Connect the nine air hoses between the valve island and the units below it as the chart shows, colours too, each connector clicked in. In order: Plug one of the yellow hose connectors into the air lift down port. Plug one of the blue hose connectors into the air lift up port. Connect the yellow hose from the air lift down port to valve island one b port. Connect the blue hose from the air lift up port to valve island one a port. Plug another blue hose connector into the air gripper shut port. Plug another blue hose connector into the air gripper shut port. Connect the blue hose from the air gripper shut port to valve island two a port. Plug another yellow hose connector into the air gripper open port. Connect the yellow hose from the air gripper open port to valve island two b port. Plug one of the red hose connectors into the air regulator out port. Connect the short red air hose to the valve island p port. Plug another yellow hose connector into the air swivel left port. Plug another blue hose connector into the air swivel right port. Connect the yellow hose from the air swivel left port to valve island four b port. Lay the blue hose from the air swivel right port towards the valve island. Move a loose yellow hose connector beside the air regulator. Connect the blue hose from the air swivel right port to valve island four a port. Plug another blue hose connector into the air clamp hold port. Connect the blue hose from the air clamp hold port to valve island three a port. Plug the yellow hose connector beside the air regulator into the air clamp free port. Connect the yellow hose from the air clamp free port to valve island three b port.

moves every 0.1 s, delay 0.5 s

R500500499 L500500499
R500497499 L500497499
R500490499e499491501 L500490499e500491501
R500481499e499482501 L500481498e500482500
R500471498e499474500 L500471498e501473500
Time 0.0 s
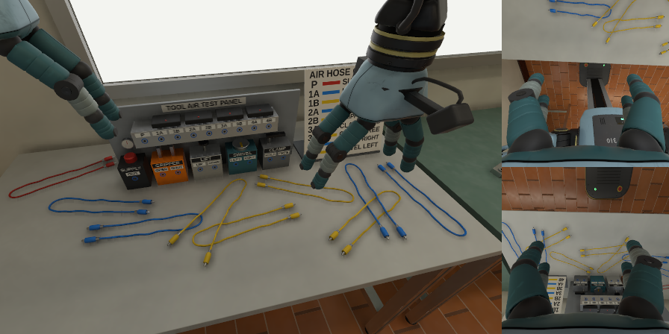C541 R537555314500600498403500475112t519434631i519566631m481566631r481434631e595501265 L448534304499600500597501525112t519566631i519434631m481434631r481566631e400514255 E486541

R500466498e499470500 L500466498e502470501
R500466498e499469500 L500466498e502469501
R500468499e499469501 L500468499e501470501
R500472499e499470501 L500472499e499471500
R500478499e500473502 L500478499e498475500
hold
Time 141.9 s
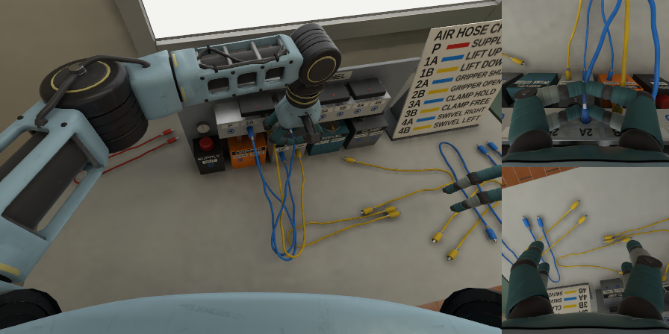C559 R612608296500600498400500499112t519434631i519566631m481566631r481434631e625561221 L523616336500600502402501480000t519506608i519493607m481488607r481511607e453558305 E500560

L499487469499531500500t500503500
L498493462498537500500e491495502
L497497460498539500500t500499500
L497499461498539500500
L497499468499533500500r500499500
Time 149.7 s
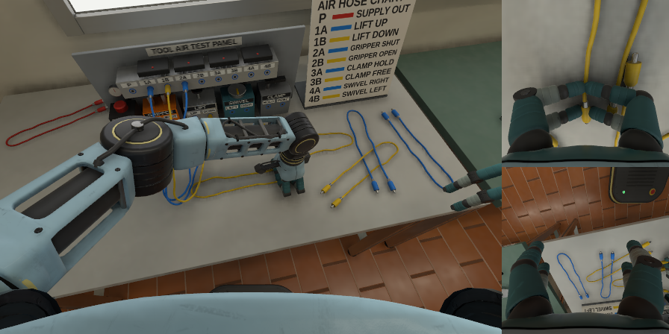C559 R612607296500600498400500499112t519434631i519566631m481566631r481434631e625561222 L524657331499600499472501596000t519506608i519493608m481489607r481512605e459576299 E500560

hold
hold
hold
hold
hold
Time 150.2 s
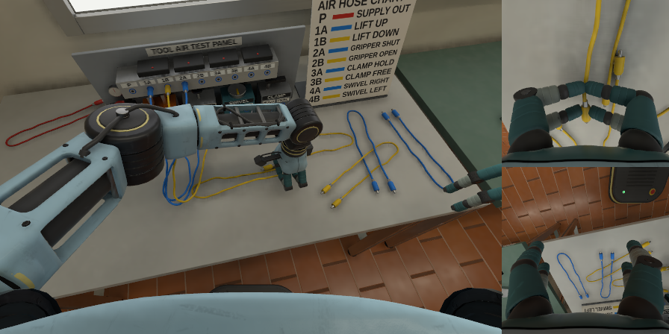C559 R612607296500600498400500499112t519434631i519566631m481566631r481434631e625561222 L524647331499600498472501596000t519506608i519493608m481489608r481512606e456572302 E500560

L504484489500495500500e500490503
L508468478500489500500
L514448467501483500500
L515437459501479500500i500513489
L513434457500477499500
L504438457500476499500e494474506
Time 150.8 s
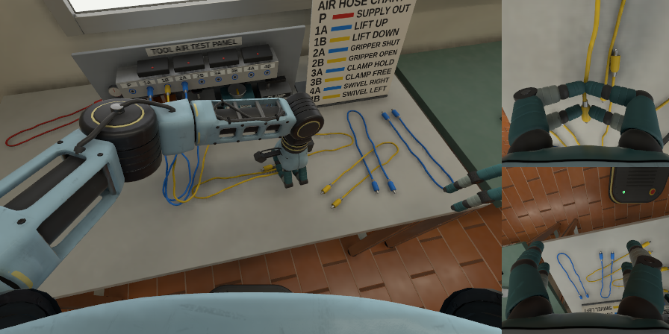C559 R612607296500600498400500499112t519434631i519566631m481566631r481434631e625561222 L523645331499600498472501596000t519506608i519493608m481489608r481512606e456571302 E500560

L485450460499475500500e479481506
L463463464499475500500e462486506
L442475467499475500500e444493504
L427484470499475500500e431496500
L419489469499474501500t500491493e424498494
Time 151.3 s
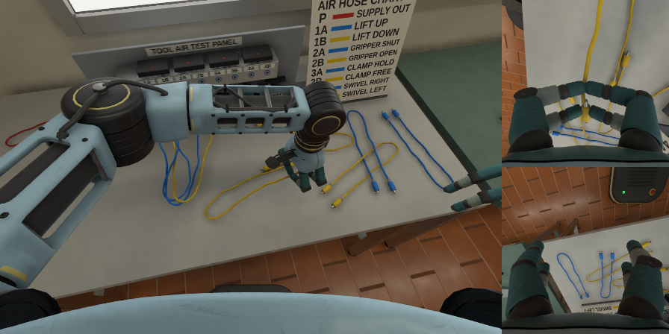C559 R612607296500600498400500499112t519434631i519566631m481566631r481434631e625561222 L528627320500600499453500588000t519506608i519493608m481489608r481512606e454563304 E500560

L415492469499474501500e420498486
L412492471499474501500
L411493477499474501500
L410496490499476501500
L411500501498478502500
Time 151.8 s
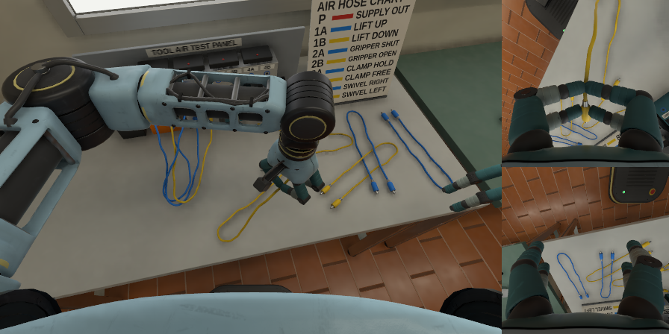C559 R612608296500600498400500499112t519434631i519566631m481566631r481434631e625561222 L515614307501600500427501569000t519506608i519493608m481489608r481512606e438558306 E500560

L411502509498481502500
L411503510499484502500
L410502508500486501500
L409502503500487501500
L408501498500487501500
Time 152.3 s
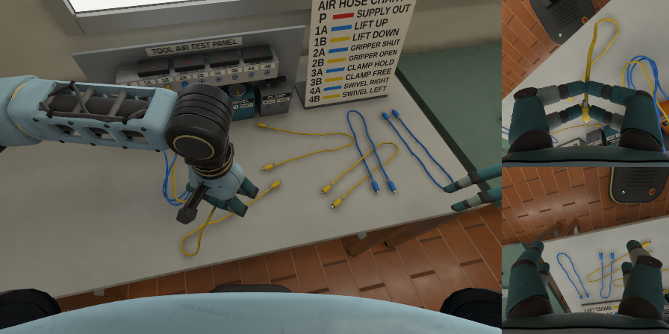C559 R612607296500600498400500499112t519434631i519566631m481566631r481434631e625561222 L483610297502600500409502541000t519506608i519493608m481489608r481512606e406556297 E500560

L407501494500487502500
L407501488500487502500m500513490
L408501482500487502500e492486410
L411501476500487501500e502488412
L414501471500486501500e510489419
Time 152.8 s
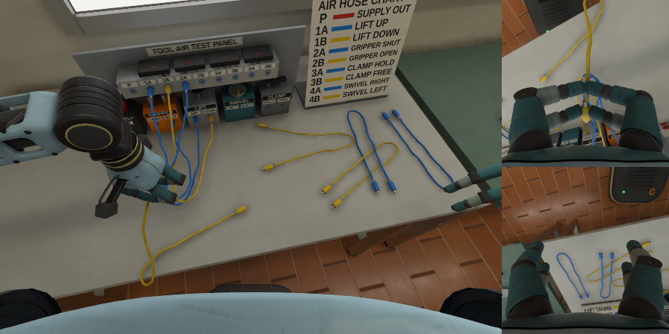C559 R612607296500600498400500499112t519434631i519566631m481566631r481434631e625561222 L450611301502600500402502520000t519506608i519493608m481489608r481512606e380554269 E500560

L417502469500486501500e515491429
L420502471499486501500t500492494i500511491m500511492r500491495e516492443
L429503482500487500500t500494496i500509494m500508495r500494497e512496463
L442505496500488499500t500496497i500506496m500505497r500497499
L466510516501491497500t500497499i500503498m500502499r500499500
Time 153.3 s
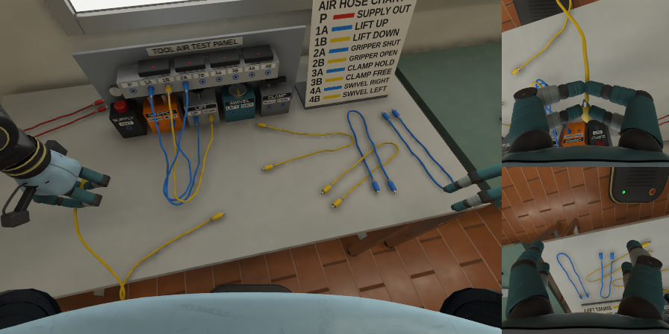C559 R612607296500600498400500499112t519434631i519566631m481566631r481434631e625561222 L416611297502600500400502503000t519506608i519493608m481490608r481512606e373549234 E500560

L489516535501494495500
L512521553502497493500
L529524564503499493500i500504498
L539526570503500493500
L544527573503501493500
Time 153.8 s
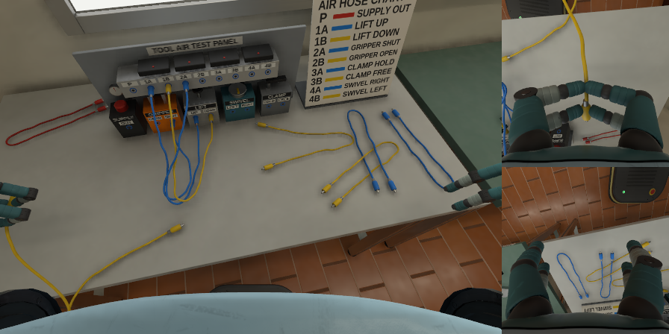C559 R612607297500600498400500499112t519434631i519566631m481566631r481434631e625561223 L388612289503600500401503486000t519506609i519493608m481490608r481513607e378546214 E500560

L546527574504501493500
L546526574504501493500
L547526573504500493500
L549527570504500493500e525517574
L555530563
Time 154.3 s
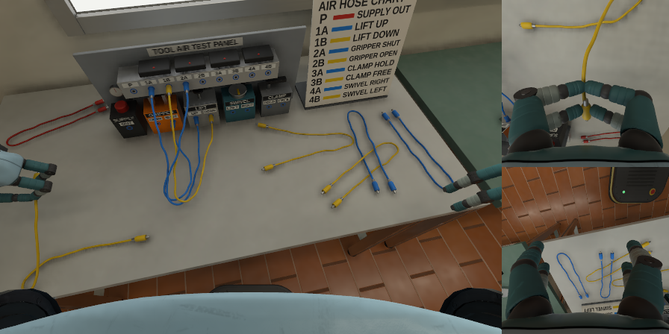C559 R612607296500600498400500499112t519434631i519566631m481566631r481434631e626561222 L390620307511599502403512481000t519505609i519493609m481489608r481514608e373549232 E500560

L560532555503500497500
L561533543
L558532533502500499500
L545531523
L530529516
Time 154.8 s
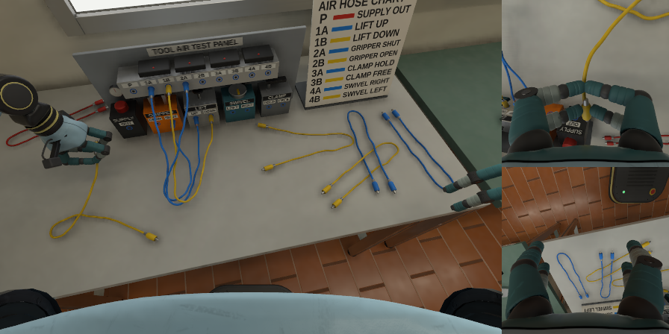C559 R612607296500600498400500499112t519434631i519566631m481566631r481434631e625561222 L408630335521598504404521482000t519505609i519493609m481489608r481514608e377555261 E500560

L516521512
L506513510
L501505509
L499501508
L499500505
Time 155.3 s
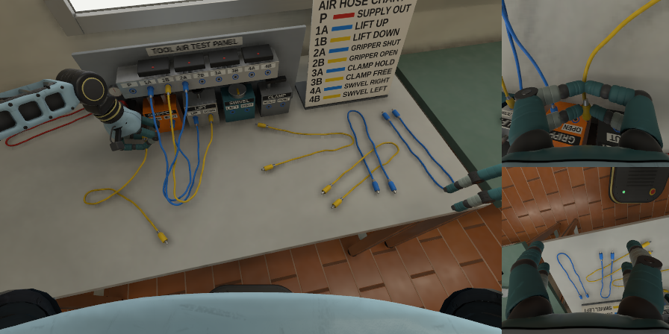C559 R612607296500600498400500499112t519434631i519566631m481566631r481434631e625561222 L429642352524597506405525483000t519505609i519493609m481489608r481514608e390562282 E500560

hold
hold
hold
hold
L499499504
